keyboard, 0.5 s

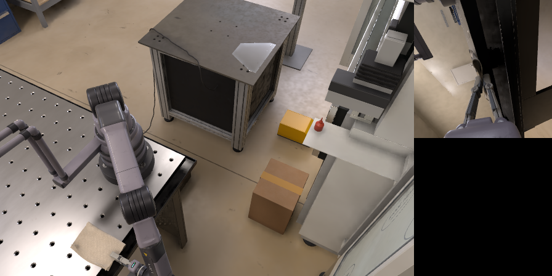R -302 1038 355, -85 22 48, 19 98 -11, 2. Camera 1043, -1 78 63, 100 1 0

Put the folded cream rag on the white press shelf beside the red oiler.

> d17 r72 s3 x2
